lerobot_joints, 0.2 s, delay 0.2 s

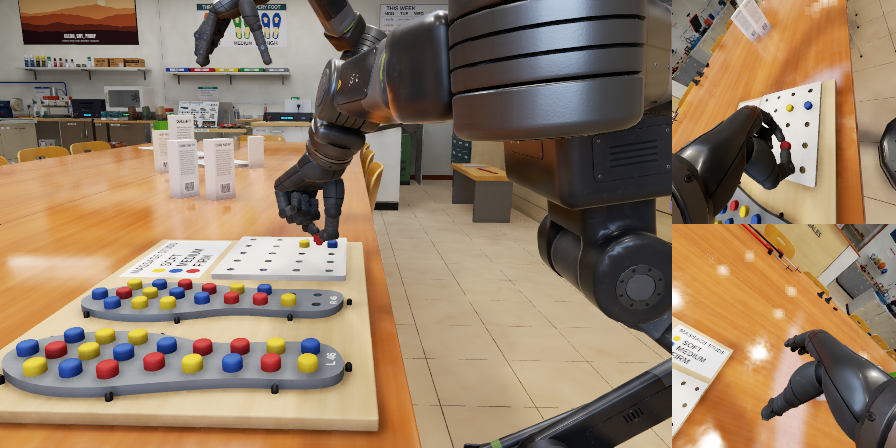R joints 112 27 -64 86 -113 102 -129, 582 -118 323, 0 0 -100, 100 0 0, 96, tips 15 -12 123, 21 106 124, 4 106 125, -13 107 122, -28 104 102. L joints 95 57 -92 130 71 -52 22, 412 113 54, 0 0 -100, -58 82 0, 4, tips 18 -33 106, 18 -60 108, 7 -45 63, -10 -42 56, -22 -42 51. Torso joints 180. Camera 346 770 230, 6 -97 -22, -100 -6 1
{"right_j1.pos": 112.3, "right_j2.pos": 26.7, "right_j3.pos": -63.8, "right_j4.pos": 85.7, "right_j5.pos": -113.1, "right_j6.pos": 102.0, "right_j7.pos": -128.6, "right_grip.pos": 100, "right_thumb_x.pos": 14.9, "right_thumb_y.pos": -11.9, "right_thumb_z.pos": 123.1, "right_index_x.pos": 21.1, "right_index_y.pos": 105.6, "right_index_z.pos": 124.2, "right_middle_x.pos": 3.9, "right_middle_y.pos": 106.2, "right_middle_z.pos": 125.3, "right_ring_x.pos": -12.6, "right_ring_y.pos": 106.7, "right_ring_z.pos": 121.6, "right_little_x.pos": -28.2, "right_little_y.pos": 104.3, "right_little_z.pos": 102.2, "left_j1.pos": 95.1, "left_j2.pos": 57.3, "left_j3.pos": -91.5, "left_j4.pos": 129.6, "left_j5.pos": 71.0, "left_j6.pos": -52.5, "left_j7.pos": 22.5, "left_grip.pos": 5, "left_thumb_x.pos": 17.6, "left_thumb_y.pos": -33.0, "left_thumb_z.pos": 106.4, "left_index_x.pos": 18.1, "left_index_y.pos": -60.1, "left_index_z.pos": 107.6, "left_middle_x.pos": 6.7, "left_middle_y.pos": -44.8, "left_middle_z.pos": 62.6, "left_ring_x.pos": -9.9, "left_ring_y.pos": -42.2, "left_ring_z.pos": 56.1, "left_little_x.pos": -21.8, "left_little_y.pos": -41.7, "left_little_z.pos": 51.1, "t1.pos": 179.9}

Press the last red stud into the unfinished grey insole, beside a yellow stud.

{"right_j1.pos": 112.7, "right_j2.pos": 26.6, "right_j3.pos": -63.7, "right_j4.pos": 85.5, "right_j5.pos": -113.0, "right_j6.pos": 102.3, "right_j7.pos": -128.7, "right_grip.pos": 100, "right_thumb_x.pos": 14.9, "right_thumb_y.pos": -11.9, "right_thumb_z.pos": 123.1, "right_index_x.pos": 21.1, "right_index_y.pos": 105.6, "right_index_z.pos": 124.3, "right_middle_x.pos": 3.9, "right_middle_y.pos": 106.2, "right_middle_z.pos": 125.3, "right_ring_x.pos": -12.6, "right_ring_y.pos": 106.7, "right_ring_z.pos": 121.6, "right_little_x.pos": -28.2, "right_little_y.pos": 104.3, "right_little_z.pos": 102.2, "left_j1.pos": 97.3, "left_j2.pos": 68.6, "left_j3.pos": -93.2, "left_j4.pos": 127.7, "left_j5.pos": 79.1, "left_j6.pos": -49.9, "left_j7.pos": 10.5, "left_grip.pos": 0, "left_thumb_x.pos": 18.6, "left_thumb_y.pos": -41.0, "left_thumb_z.pos": 102.9, "left_index_x.pos": 19.3, "left_index_y.pos": -52.3, "left_index_z.pos": 103.5, "left_middle_x.pos": 6.8, "left_middle_y.pos": -44.8, "left_middle_z.pos": 62.6, "left_ring_x.pos": -10.0, "left_ring_y.pos": -42.4, "left_ring_z.pos": 55.7, "left_little_x.pos": -21.5, "left_little_y.pos": -41.8, "left_little_z.pos": 51.3, "t1.pos": 177.6}
